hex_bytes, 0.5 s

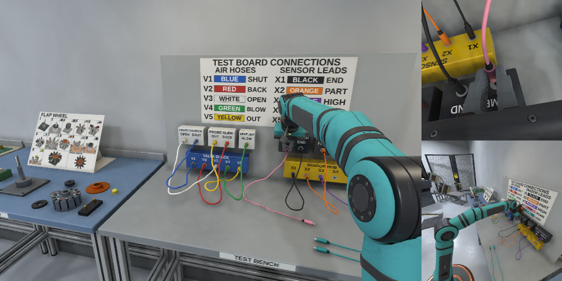R 311 371 970, 13 88 46, -96 0 27, 12. Base. Camera 563, 0 33 95, 100 1 0

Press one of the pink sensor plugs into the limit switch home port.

7BD80281C800800800FF0800800800
